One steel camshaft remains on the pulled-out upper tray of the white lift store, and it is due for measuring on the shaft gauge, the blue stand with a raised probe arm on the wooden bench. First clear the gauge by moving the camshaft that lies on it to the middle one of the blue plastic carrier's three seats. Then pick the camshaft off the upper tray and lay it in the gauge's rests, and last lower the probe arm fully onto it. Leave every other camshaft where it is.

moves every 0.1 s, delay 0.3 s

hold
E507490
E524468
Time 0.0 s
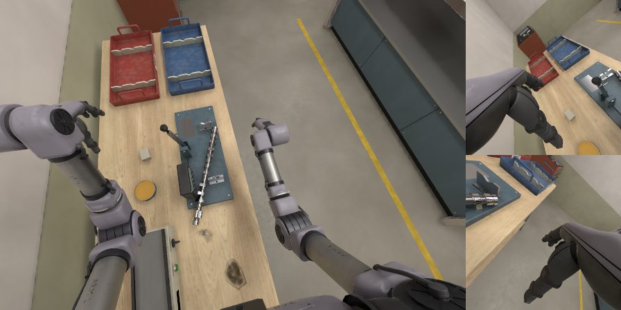C569 R532697351500600500477500597096t515488623i526605624m505606625r484606622l460602603e546647248 L406615312500600500523500403096t515512623i526395624m505394625r484394622l460398603e429631246 E487569

E542443
E552430
E544440
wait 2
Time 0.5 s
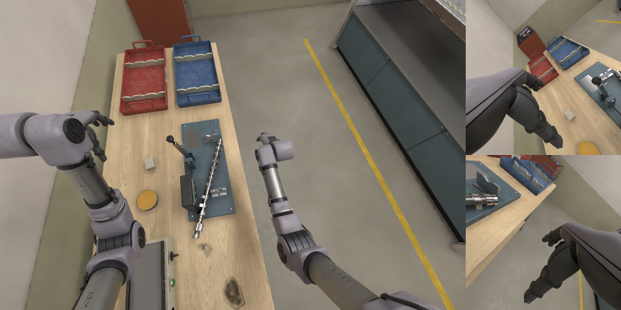C563 R540698347500600500484500599096t515488623i526605624m505606625r484606622l460602603e547649243 L412616317500600500516500401096t515512623i526395624m505394625r484394622l460398603e430633250 E491563

hold
hold
hold
hold
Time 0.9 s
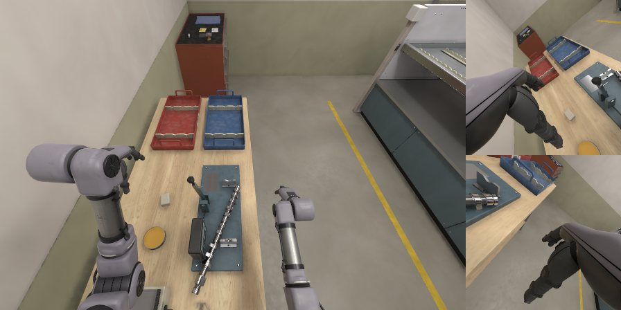C551 R556702337500600500499500600096t515488623i526605624m505606625r484606622l460602603e548652233 L425620327500600500501500400096t515512623i526395624m505394625r484394622l460398603e434636257 E500551

hold
R500489500t500503501i500497501m500497500r500497500l501498501
R500478500t500506501i499493501m500493500r501493500l501495503
R500466502t500509501i499491501m500490500r501491500l501493503
R502461504t500510500i499491500m500489500r501490500l501494503
R504459510t500510500i499491500m500490500r501490500l501494503
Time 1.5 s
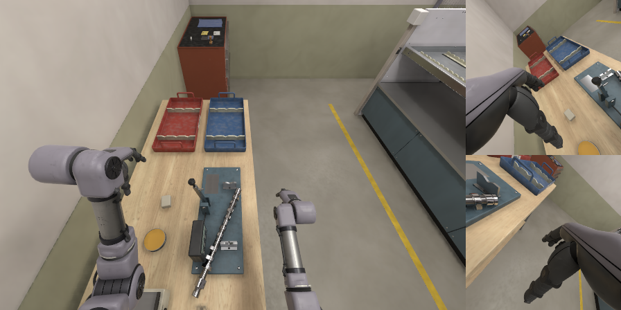C551 R557701336500600500500500600096t515489623i526605625m505605625r484605622l460601604e548652232 L425620327500600500500500400096t515512623i526395624m505394625r484394622l460398603e434636257 E500551

R505463515t500511500i499490500m500490500r501490500l501494503
R505471516t500504500i500499500m500499500r501494500l501493502
R505480513t500515500i500494500m500496500r500495500l502493501
R503490507t500502500i500499500r500499500l500501500
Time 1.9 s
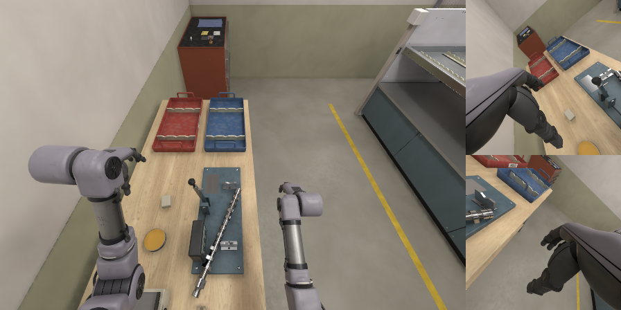C551 R557685338500600500500500600076t515501624i525592626m505592625r485592622l462594607e547651236 L425620327500600500500500400096t515512623i526395624m505394625r484394622l460398603e434636257 E500551

Rt500501500i500497500m500495500r500497500l500501499
Rt500504500i500498500m500499500r500498500l500500499
Rt501516498i499493499m500497499l500499499
Rt500499500i500499500m500499500l499503498
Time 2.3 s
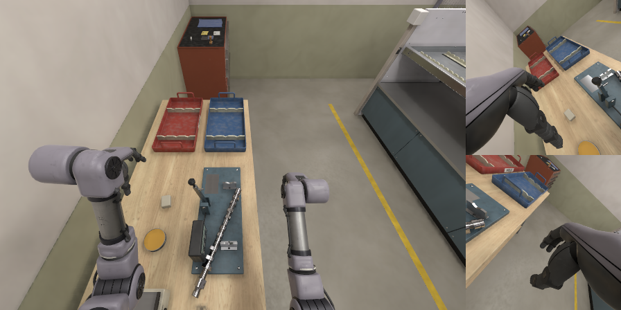C551 R559676344500600500500500600058t515513625i524585626m505586625r486585622l464583611e549648242 L425620327500600500500500400096t515512623i526395624m505394625r484394622l460398603e434636257 E500551

Ri500501500l499502499 B499497504
Rl499503499 B498490511
B497483519
B496475527
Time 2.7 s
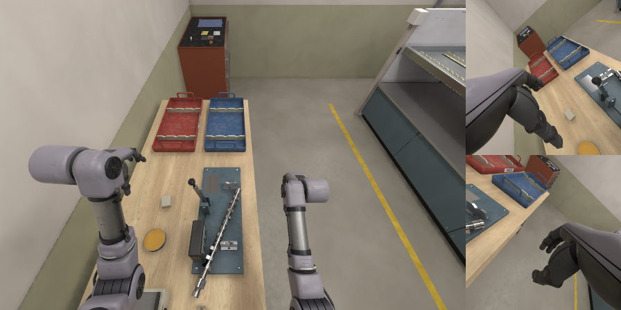C551 R559676344500600500500500600047t516520624i524581625m505583625r486584622l465581611e549648242 L425620327500600500500500400096t515512623i526395624m505394625r484394622l460398603e434636257 E500551

Rt500499500 B495468535
B494462543
B494456549
B493451555
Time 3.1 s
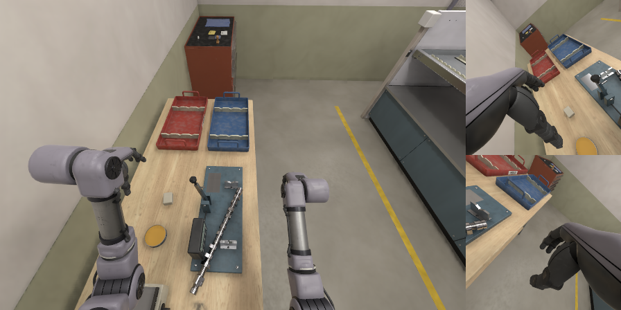C551 R559676344500600500500500600057t515511625i524583626m505584625r486584622l465580611e549648242 L425620327500600500500500400096t515512623i526395624m505394625r484394622l460398603e434636257 E500551

B492444562
B492440566
B492435572
B492433574
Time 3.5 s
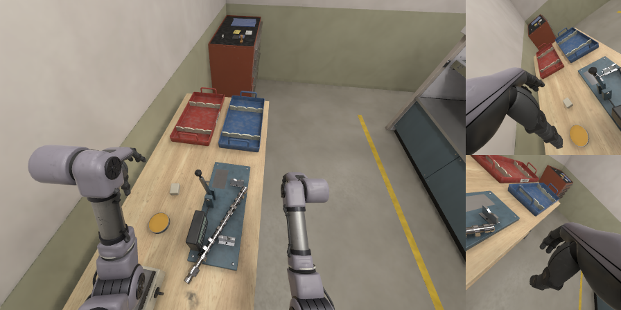C551 R559676344500600500500500600058t515510625i524583626m505584625r486584622l465580611e550648243 L425620327500600500500500400096t515512623i526395624m505394625r484394622l460398603e435636255 E500551

B492430578
B492428581
B491426582
B491426583
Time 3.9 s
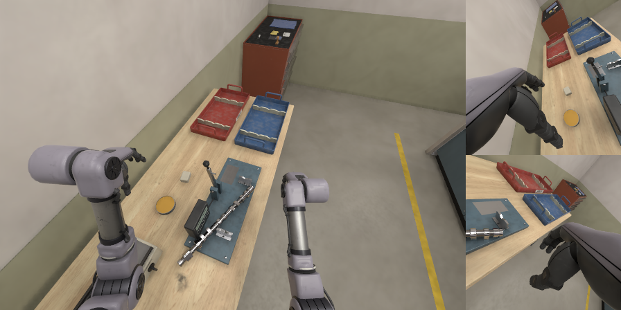C551 R559676344500600500500500600058t515510625i524583626m505584625r486584622l465580611e549648243 L425620327500600500500500400096t515512623i526395624m505394625r484394622l460398603e434636257 E500551

B491425583
B492425583
B492427580
B492431577
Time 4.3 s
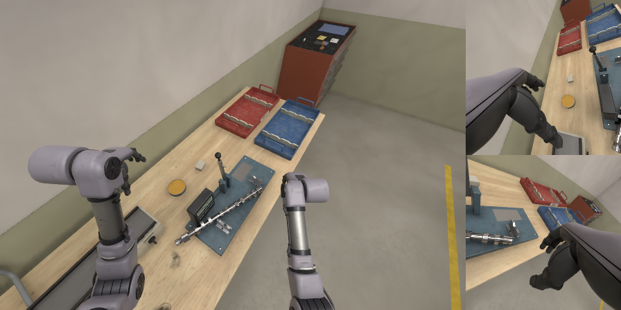C551 R559676344500600500500500600058t515510625i524583626m505584625r486584622l465580611e549648243 L425620327500600500500500400096t515512623i526395624m505394625r484394622l460398603e433636257 E500551

B492434574
B492437571
B492441566
B493446560
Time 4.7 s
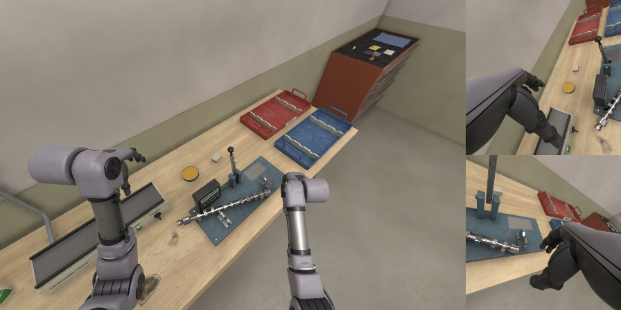C551 R559676344500600500500500600058t515510625i524583626m505584625r486584622l465580611e549648243 L425620327500600500500500400096t515512623i526395624m505394625r484394622l460398603e433636257 E500551

B493451555
B494457548
B494464540
B495471533
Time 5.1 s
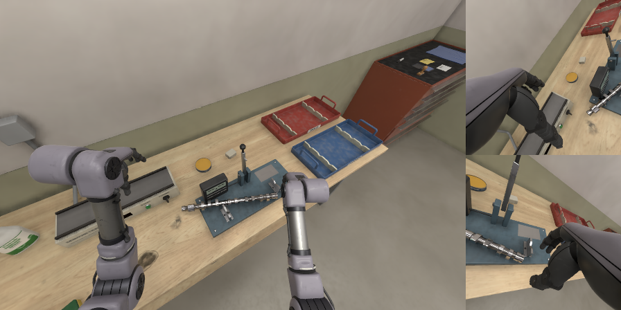C551 R559676344500600500500500600058t515510625i524583626m505584625r486584622l465580611e549648243 L425620327500600500500500400096t515512623i526395624m505394625r484394622l460398603e434636257 E500551

B496478525
B497484518
B498491510
hold
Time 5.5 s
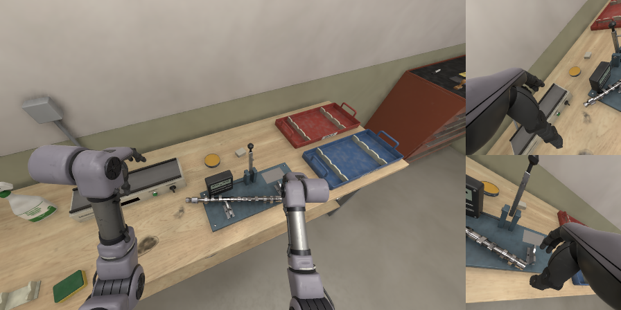C551 R559676344500600500500500600058t515510625i524583626m505584625r486584622l465580611e549648242 L425620327500600500500500400096t515512623i526395624m505394625r484394622l460398603e434636257 E500551

hold
hold
hold
hold
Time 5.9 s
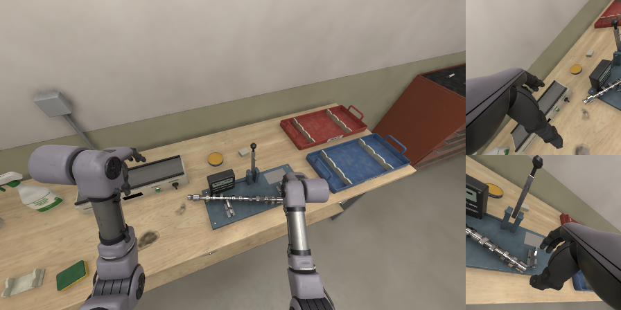C551 R559676344500600500500500600058t515510625i524583626m505584625r486584622l465580611e549648242 L425620327500600500500500400096t515512623i526395624m505394625r484394622l460398603e434636257 E500551

R493508506 L505509504t500497501i500503501m500503500r500503500l501502501
R486517512 L510520508t500494501i499507501m500507500r501507500l501505503
R480526517500501500500 L515531511t500491501i499509501m500510500r501510500l501507503
R478529519 L518537514t500490500i499509500m500511500r501510500l501506503
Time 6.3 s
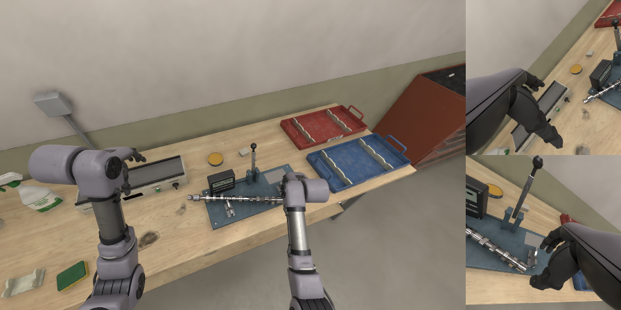C551 R559676344500600500500500600058t515510625i524583626m505584625r486584622l465580611e549648242 L425620327500600500501500400096t515512623i526395624m505394625r484394622l460398603e434636257 E500551

R479526517 L521542515t500490500i499509500m500510500r501510500l501506503
R484518513 L521544516t500489500i499510500m500510500r501510500l501506503
R492509507 L520544517t500494500i499509500m500505500r500505500l502508502
L520546518t500494500i500503500m500505500r500505500l501505501
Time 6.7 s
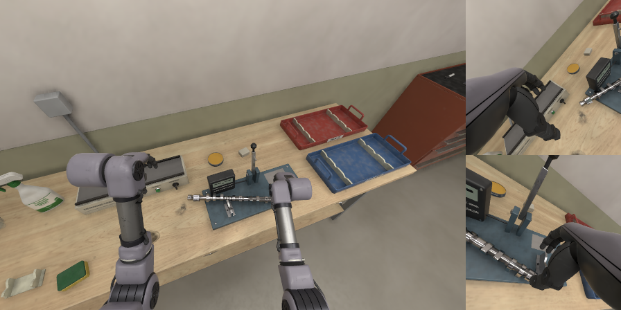C551 R550687351500600499500501600058t515510625i524583626m505584625r486584622l465580611e544645246 L432633332500600500501500400079t515500624i525407626m505406625r485406622l462405607e442640254 E500551

L520545517501501500500t500499500i500499500m500501500l501503500
L520543516t500492500i500502500m500502500r500503500l500500499
L520543517t500499500i500500499r500501500l499495499
L520543518t500498500l499497498
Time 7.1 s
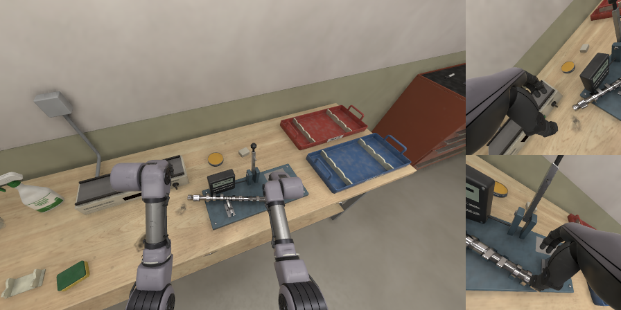C551 R547691354500600500501500600058t515510625i524583626m505584625r486584622l465580611e542643249 L441652339500600499500499400062t515492624i524415626m505414625r486414622l464417611e452644249 E500551

L521543518t500502500i500501500m500501500l500499499
L520542517m500501500l500499499
L520541516
L518537515l499496499
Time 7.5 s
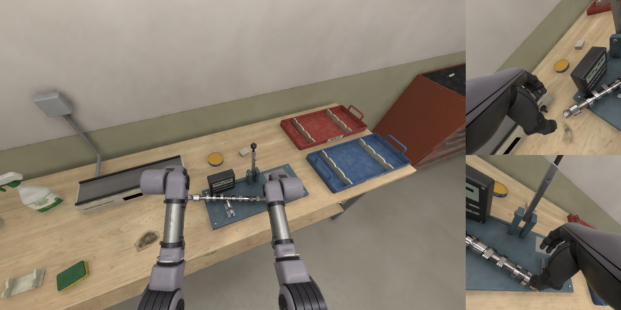C551 R548691353500600500501500600058t515510625i524583626m505584625r486584622l465580611e542643249 L449670347500600500499500400058t515489624i524415625m505415625r486416622l464417611e458645246 E500551

L515530513
L510520509
L505511504l499497499
hold
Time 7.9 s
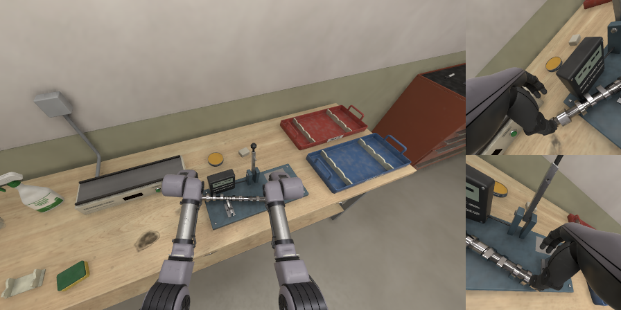C551 R548691353500600500501500600058t515510625i524583626m505584625r486584622l465580611e542643249 L457687353500600500499500400058t515490624i524417625m505416625r486416622l465419611e462642249 E500551

L500500501
hold
hold
hold
hold
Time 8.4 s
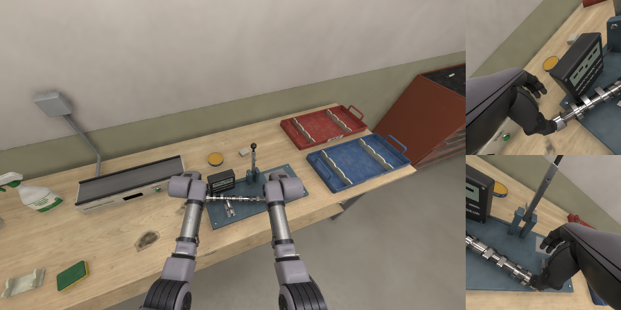C551 R548691353500600500501500600058t515510625i524583626m505584625r486584622l465580611e542643249 L459691355500600500499500400058t515490624i524417625m505416625r486416622l465419611e463641250 E500551

R500510498 L499510496500500501500
R499521495500500501500 L498521493
R499530492 L497530491
R499532493 L497532493500500501500
R499531496 L498531495
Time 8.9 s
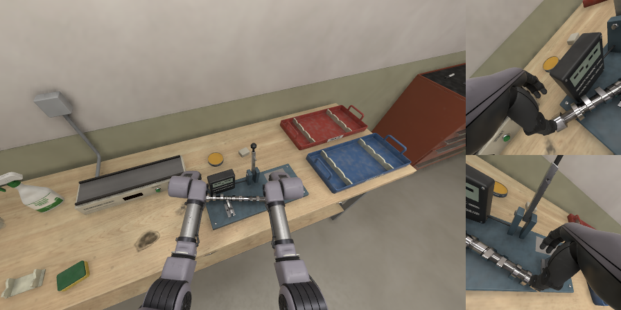C551 R548692353500600500501500600058t515510625i524583626m505584625r486584622l465580611e542643249 L459692355500600501500501400058t515490624i524417625m505416625r486416622l465419611e463641250 E500551

R499528496 L500526497
R500525498 L500523499
R500520499 L500519499
R500511500 L500512499
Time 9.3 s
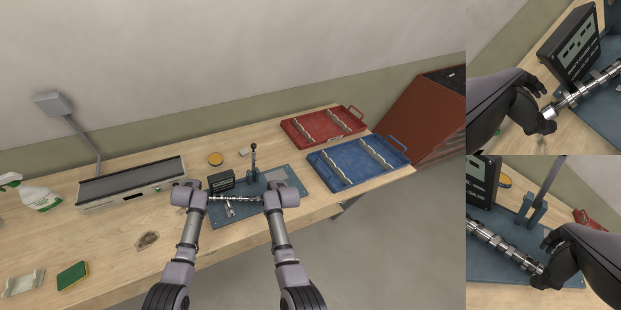C551 R547705351499600500501500600058t515510625i524583626m505584625r486584622l465580611e543644247 L458705352498600500499500400058t515490624i524417625m505416625r486416622l465419611e461643248 E500551

hold
R500500500
Rt500502500i500499500m500498500r500498500l498507498 Lt500498500i500502500m500502500r500502500l499494498
Rt500505500i500495500m500495500r500495500l499504498 Lt500495500i500505500m500505500r500505500l499497498
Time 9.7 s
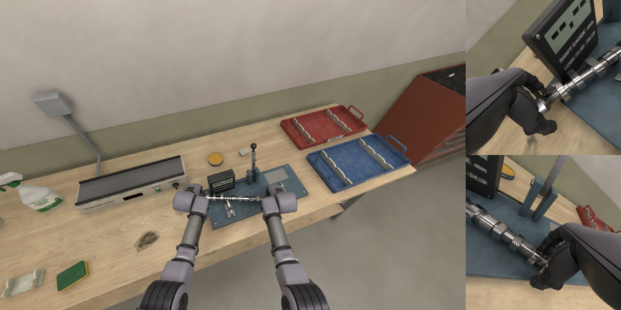C551 R547713350499600500501500600058t515510625i524583626m505584625r486584622l465580611e544644248 L458713351498600500499500400058t515490624i524417625m505416625r486416622l465419611e460642249 E500551

Rm500495500l499503498 Lm500505500l499498498
Rt500505500i500495500m500495500r500495500l500502498 Lt500495500i500505500m500505500r500505500
Rt500504500i500495500m500495500r500495500 Lt500496500i500505500m500505500r500505500
Rt500504500i499495500m500495500r500495500 Lt500496500i500505500m500505500r500505500l500502499
